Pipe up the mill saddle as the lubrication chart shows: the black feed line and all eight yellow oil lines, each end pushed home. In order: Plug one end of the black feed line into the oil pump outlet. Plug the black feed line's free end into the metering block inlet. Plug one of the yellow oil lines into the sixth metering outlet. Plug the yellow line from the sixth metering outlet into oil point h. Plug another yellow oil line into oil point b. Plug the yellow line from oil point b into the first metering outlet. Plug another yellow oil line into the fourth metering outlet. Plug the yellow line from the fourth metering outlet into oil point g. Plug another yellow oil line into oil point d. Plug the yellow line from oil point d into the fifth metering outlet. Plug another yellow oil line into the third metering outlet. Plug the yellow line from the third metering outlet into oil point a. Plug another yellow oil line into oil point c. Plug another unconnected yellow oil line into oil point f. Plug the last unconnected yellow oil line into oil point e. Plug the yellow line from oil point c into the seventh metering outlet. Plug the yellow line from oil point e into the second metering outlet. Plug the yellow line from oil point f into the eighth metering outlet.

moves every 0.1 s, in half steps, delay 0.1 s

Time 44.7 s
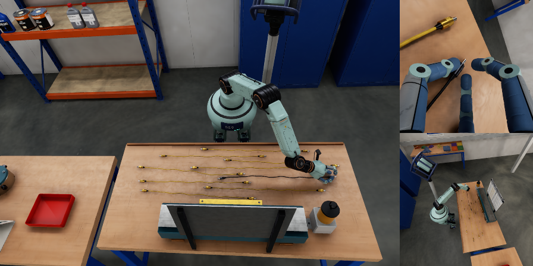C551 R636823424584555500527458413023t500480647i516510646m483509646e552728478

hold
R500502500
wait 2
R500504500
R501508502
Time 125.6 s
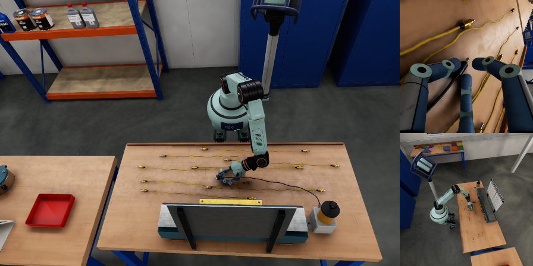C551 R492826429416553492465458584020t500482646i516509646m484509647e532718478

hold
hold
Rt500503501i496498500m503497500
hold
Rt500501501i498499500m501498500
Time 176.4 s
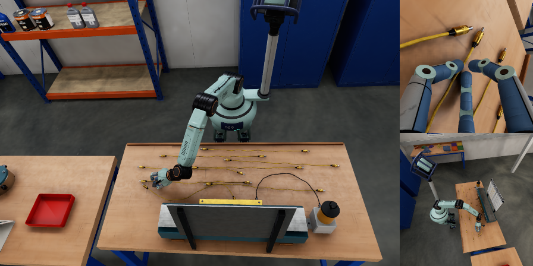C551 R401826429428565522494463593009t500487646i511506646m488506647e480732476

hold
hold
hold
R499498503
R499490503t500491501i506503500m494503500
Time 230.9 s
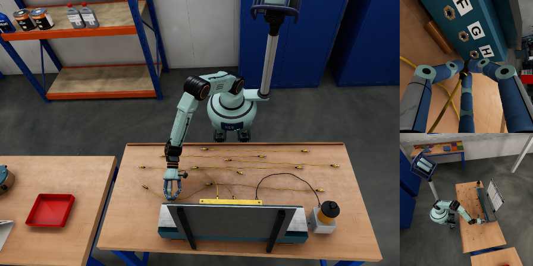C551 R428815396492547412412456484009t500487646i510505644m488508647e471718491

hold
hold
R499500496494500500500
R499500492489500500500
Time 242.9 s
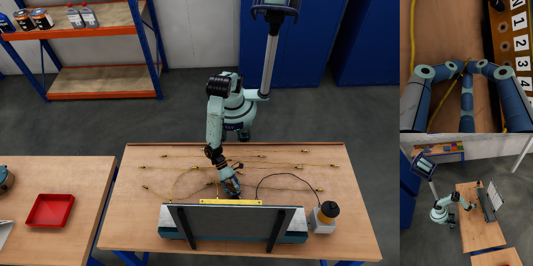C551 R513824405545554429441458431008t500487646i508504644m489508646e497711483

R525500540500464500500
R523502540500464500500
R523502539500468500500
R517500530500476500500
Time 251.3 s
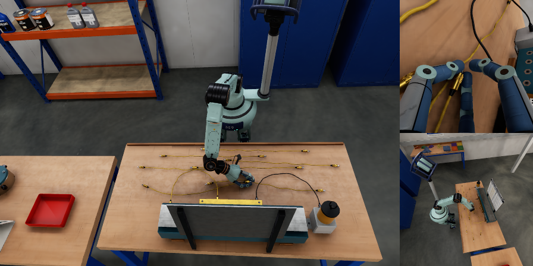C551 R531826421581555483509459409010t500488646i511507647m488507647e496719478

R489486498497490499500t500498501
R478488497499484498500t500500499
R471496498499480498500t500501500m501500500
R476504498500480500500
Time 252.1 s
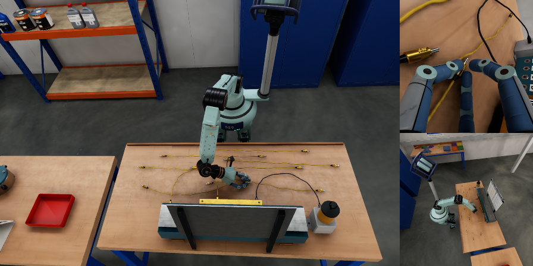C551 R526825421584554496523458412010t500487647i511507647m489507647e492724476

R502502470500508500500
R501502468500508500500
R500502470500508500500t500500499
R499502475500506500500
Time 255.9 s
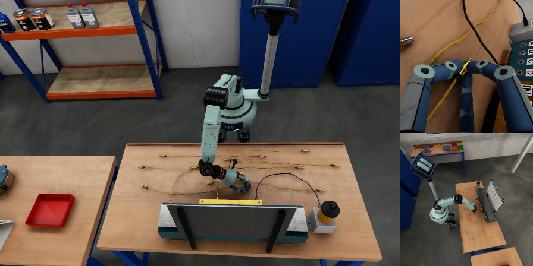C551 R527824415583554485512458410009t500486646i508505644m488508646e494722476

R516502539500488500500
R510506522
R505510507
R500510500
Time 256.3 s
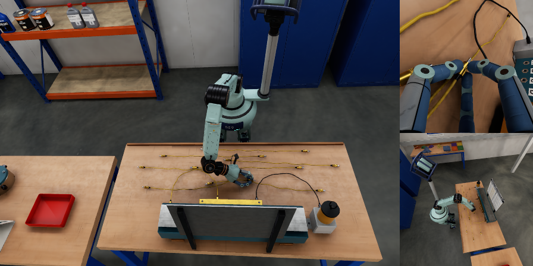C551 R531824423583554492519458411009t500486646i509505644m488508646e495720477

R500510500
R500510500
R500510500
R500510500500498500500m501495499
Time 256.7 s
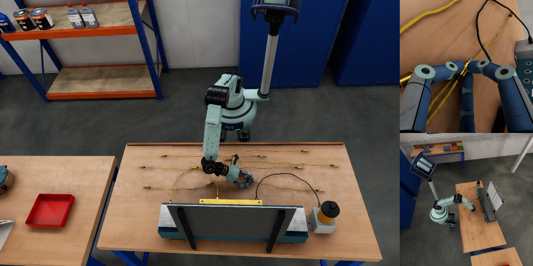C551 R531826423583555492519458411008t500488645i509505644m489509646e495721477

hold
R502508499i499499500m501493498
Rm502493498
Ri498499500
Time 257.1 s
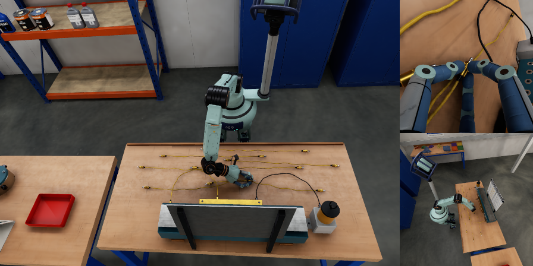C551 R531826423583555493520459411008t500488645i509505644m489510646e495722477

Rm502493498
R502508499498500501500
R503508501498500507500
R503506503499500515500
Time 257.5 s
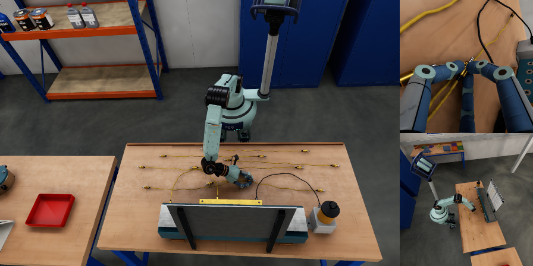C551 R531826423583556493520459411007t500488645i507504644m489509646e495721477

hold
R502506499498500505500
R500506500m501492498
hold
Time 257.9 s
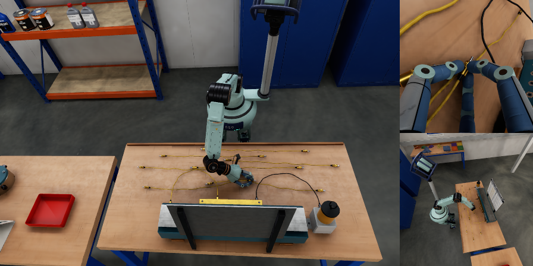C551 R531826423578562493523460411008t500487645i509505645m490509646e497719478

hold
Ri497500498
R500502500
R500496500
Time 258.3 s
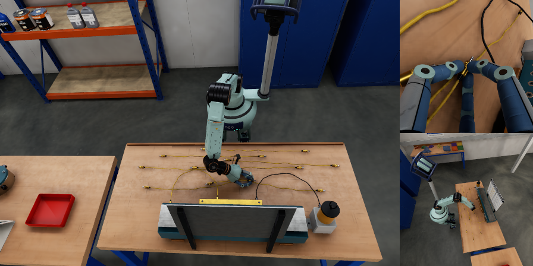C551 R531826423578562493523460412008t500487645i508505645m489509646e497718478

R497490503502502499500
R493484509501504497500i501499501m501495499
R485484518499506496500t500503499i502500501m501497499
R476486528498510494500
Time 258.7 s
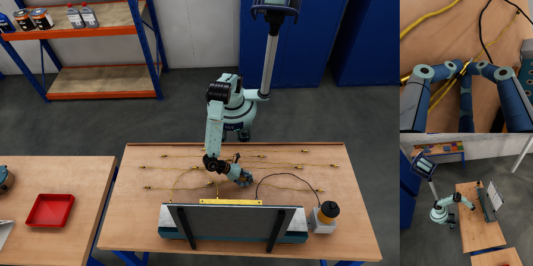C551 R530824424579561492522460411008t500486646i506505644m488507646e497717479

R468490535500512494500
R462494542501514491500
R464498541499514492500
R471500530500510494500
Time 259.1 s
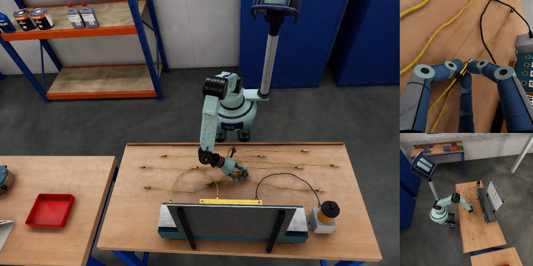C551 R524822431581557484512459410010t500486646i508505644m487507646e492712484

R483504517501506496500
R495510508m503498498
R499512503
R497512499
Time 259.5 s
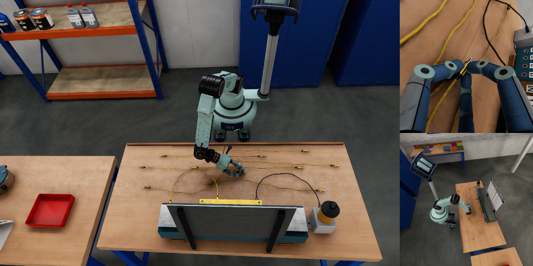C551 R520823436582554479505458409010t500486646i508505644m487507646e489712485

R497510499
R500508500
R500506500
hold
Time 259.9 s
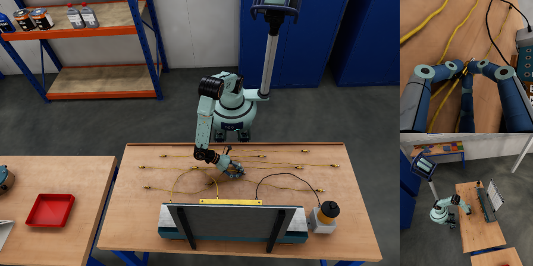C551 R519824436582554480505458409010t500486646i509505645m488508646e488714484

hold
hold
R503484497t501503499i495497498m503495499
R506464493t501504498m503495498
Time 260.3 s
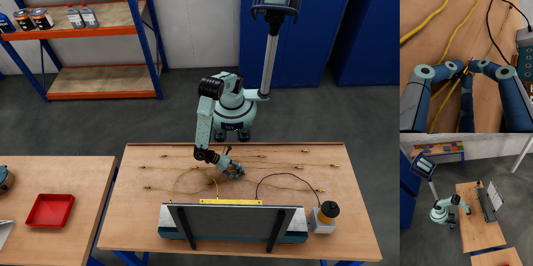C551 R519824436582554480505458409010t500486646i510506645m488508646e488714484

R518450480t501503498i497498498m503496498
R533448467499500498500t500503499i499499500m503498499
R543450454499498496500
R548452446499498496500
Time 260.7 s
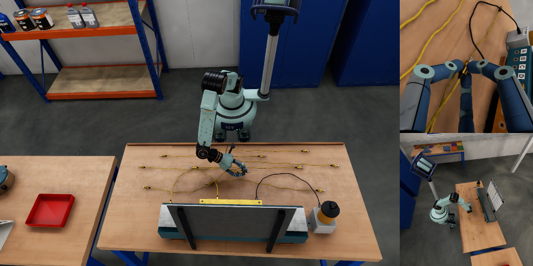C551 R524814430582554480505458409009t500486646i508505645m487507646e492708487

R550454444499500496500i499499499
R550456445498500494500
R554462450498500494500
R563466458498500494500
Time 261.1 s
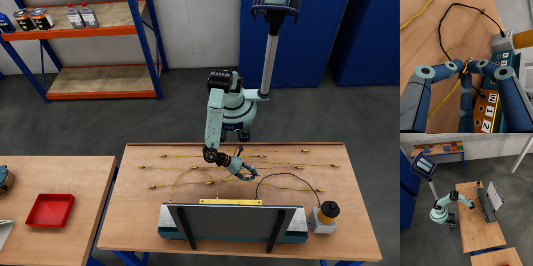C551 R535804418584551480505457410009t500486646i508505645m487508647e499707486

R573470471i498498499m504497498
R580472481499502496500i498499499m503498498
R584474484499500496500
R582476485499500496500i498498499m504498498
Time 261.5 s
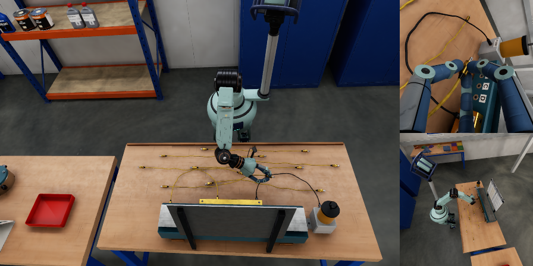C551 R552797412585549480503456410009t500486646i508505644m488508646e507706486

R582476485498500494500m503498499
R582476485m504497498
R582476485499502496500m503498499
R583476487498502494500i499499499
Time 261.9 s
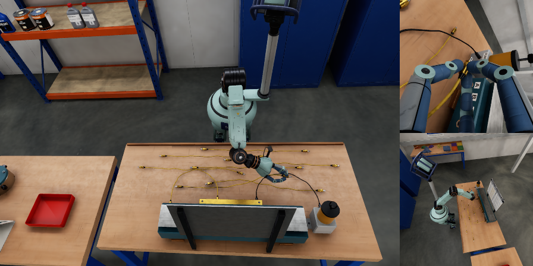C551 R571792409586546480503455411009t500486646i508504645m488508647e515705486

R579468490498500494500i498499499
R576460493499498492500
R572452499498498490500
R568448501497498491500i499499499m503498498
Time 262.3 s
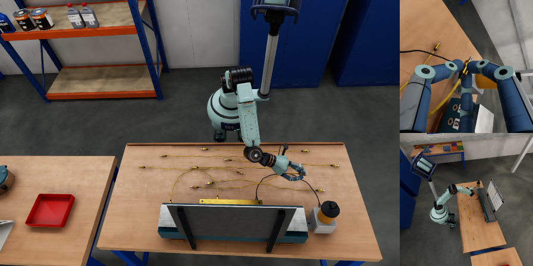C551 R588784407589541480501455411009t500486646i508505645m488508647e522704487

R566444506497498491500
R567442508498498490500
R567442509498498490500
R569442509498498490500
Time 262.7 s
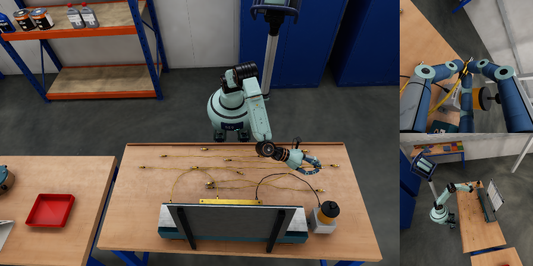C551 R603772408592535480499453412009t500486646i508505644m488508646e527702490

R564448506497500491500
R552460502497500492500
R537470501498498494500
R523478500
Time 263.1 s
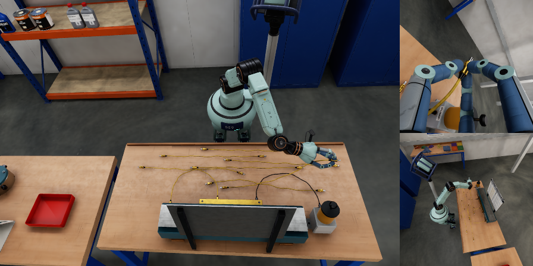C551 R616761409594529481497452412009t500486646i508505644m488508646e532700493

R511488500501500496500
hold
hold
hold
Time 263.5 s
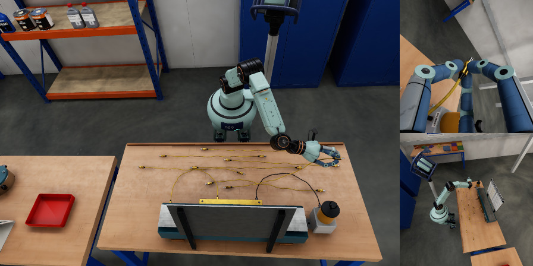C551 R618759409594527481496452412009t500486646i508505644m488508646e533700493

R489510510501506502500
R476522522501512504500
R465534532502518506500
R459542539503522508500
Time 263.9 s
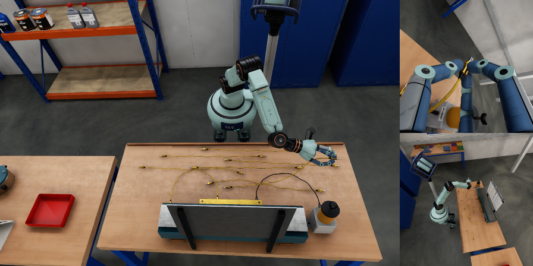C551 R614762412592529475491452412009t500486646i509505644m488508646e532698496

R458548541503524508500
R458552543503526508500t500503498i497498498m504498498
R458552541503526508500t501505498i496497498m505497498
R454550538503526509500t500504498i497498498m504497498
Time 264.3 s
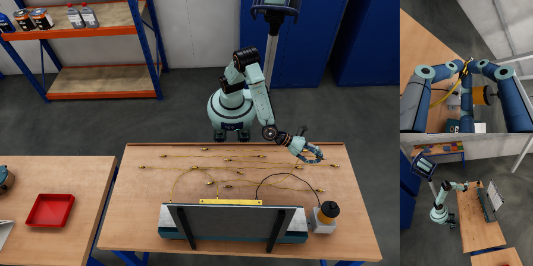C551 R605773421585534459477453415009t500487646i508505644m488508646e529692503

R454544525503526508500t500503499i498498499m503497499
R457540509504528505500i497498499m504497498
R461538497506530504500i498499500m503497499
R463538492504530505500i497498499m504497498
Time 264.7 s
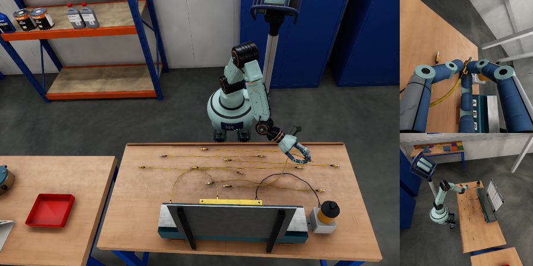C551 R595783424573539444462454420009t500487646i508504644m488508647e528689507

R465538492504530505500t501504498i497498498m505497497
R465536492503530503500t501505498
R465536492503530503500
R465534492504530505500
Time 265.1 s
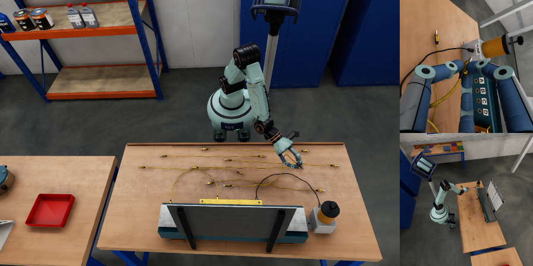C551 R586791422558542430446455428008t500487646i508504644m488508646e530690506

R465532492506530504500
R467532491505530502500
R470534483501530504500
R476534475501530502500
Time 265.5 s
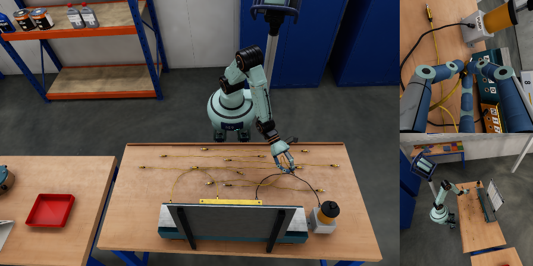C551 R578799420540546421433456440008t500487646i508504644m488508646e533692504

R481532466500530500500
R486530461498532501500
R489528457496532501500
R491526457496530501500
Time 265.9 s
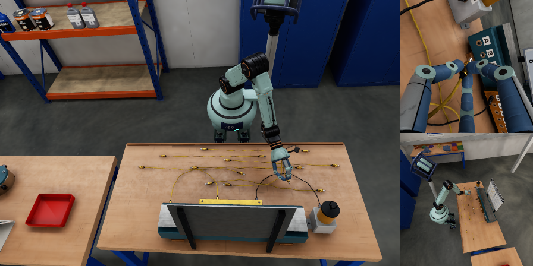C551 R574806412521546414421455458008t500487646i508504644m488508646e539698498

R491526457497530499500
R490524455497530499500
R488522451498524501500
R489520447498518501500
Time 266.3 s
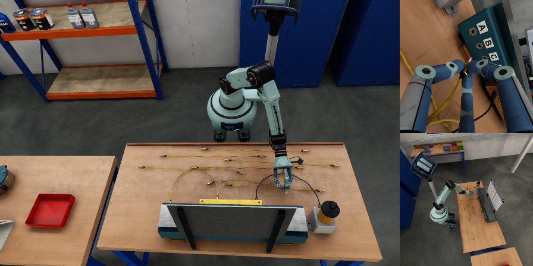C551 R571811402501544410414455476008t500487646i508504644m488508646e545706492

R493516445
R497510450m506495497
R497504463
R497504475500500500500t500503498i498499499m505495497
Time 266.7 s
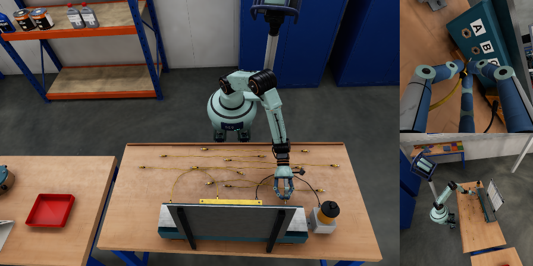C551 R569814390496544410413455482008t500487646i508504644m489508646e547713486

R497502486t500503499i499500500m504496498
hold
hold
hold
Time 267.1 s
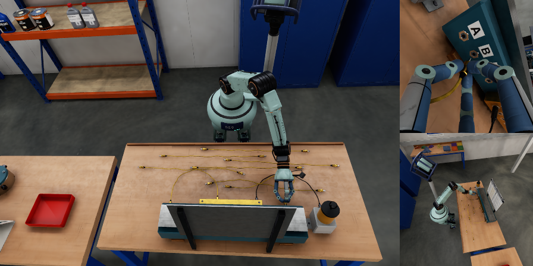C551 R569815388496544410413455482009t500487646i508505645m488508646e546714485

hold
hold
hold
R501498496491498499500
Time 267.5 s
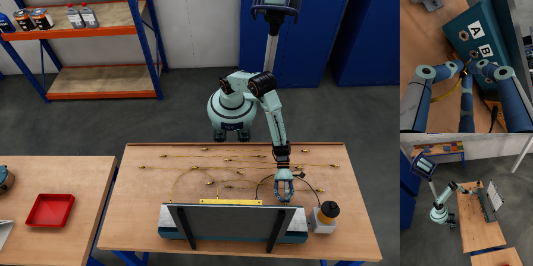C551 R569815388496544410413455482009t500487646i508505645m488508646e546714485

R502498493483496500500
R501500491487496500500
R501500491
R499500492
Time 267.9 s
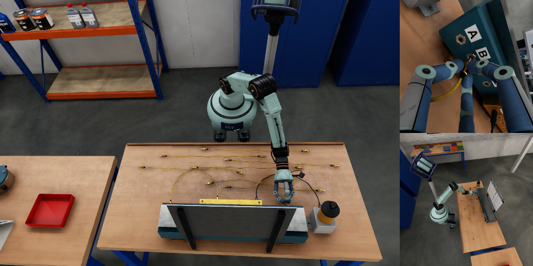C551 R569814386498536407413453484009t500487646i508505645m488508646e547717483

R497502492
hold
hold
hold
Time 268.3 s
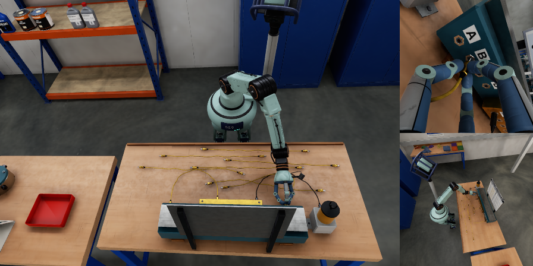C551 R569815385498536407413453484009t500487646i508505645m488508646e547717482

R501498497
hold
R501498496
R499500492
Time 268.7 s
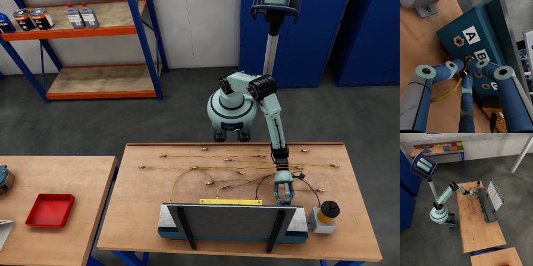C551 R569814385498536407413453484009t500487646i508505645m488508646e547717482

R498500490
R498500490
hold
hold
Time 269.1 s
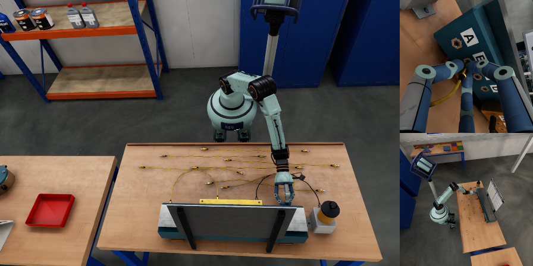C551 R569814383498536407413453484008t500487646i508505645m489507646e546718482

hold
R499502498t500506497i495497497m507495496
R499504498m508495496
R501504496t500507497
R500502494
